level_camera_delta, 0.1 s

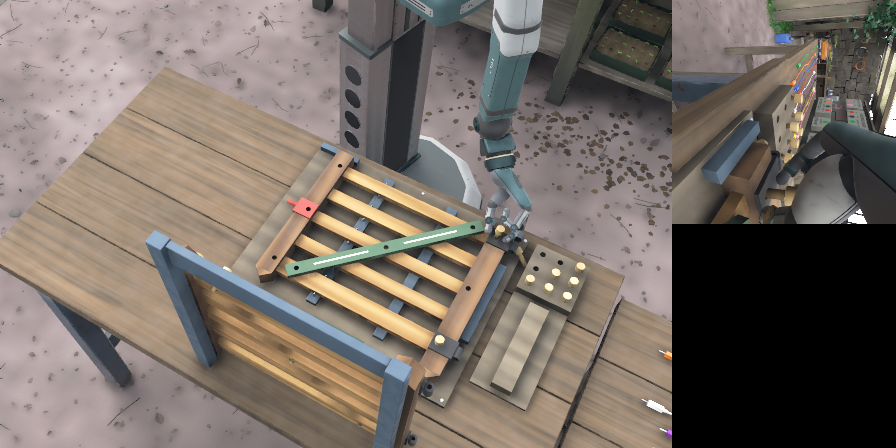R 343 1331 805, -40 68 -62, 83 -2 -56, 14, tips 15 26 124, 16 68 125, 6 43 68. Base. Camera 1397, 0 85 53, 100 0 0

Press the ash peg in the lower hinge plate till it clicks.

R500500500500500500501t500499500i500500500m500500506 B500500500
